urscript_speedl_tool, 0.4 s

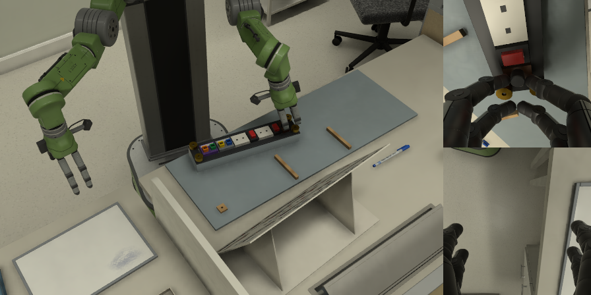R -421 1037 869, 0 100 0, 60 0 -80, 126, tips 18 -74 147, 18 74 147, -18 74 147, -18 -74 147. L 182 1052 1061, 26 97 4, -16 0 99, 17, tips 18 17 146, 18 -16 146, -18 -8 144, -18 8 144. Base. Camera 1129, -1 74 67, 100 2 0

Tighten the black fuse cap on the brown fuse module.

speedl(in_tool([-0.001, 0.001, 0.001, 0.00, 0.00, 0.00]), a=5) # right
rq_move(0) # right
set_thumb([0.000, 0.000, 0.000]) # right
set_index([0.000, 0.000, 0.000]) # right
set_middle([0.000, 0.000, 0.000]) # right
set_ring([0.000, 0.000, 0.000]) # right
speedl(in_tool([0.009, 0.024, -0.001, -0.39, -0.01, -1.44]), a=5) # left
rq_move(255) # left
set_thumb([0.000, -0.020, -0.007]) # left
set_index([0.000, 0.025, -0.009]) # left
set_middle([0.000, 0.018, -0.007]) # left
set_ring([0.000, -0.018, -0.007]) # left
set_base([0.000, 0.000, 0.000])
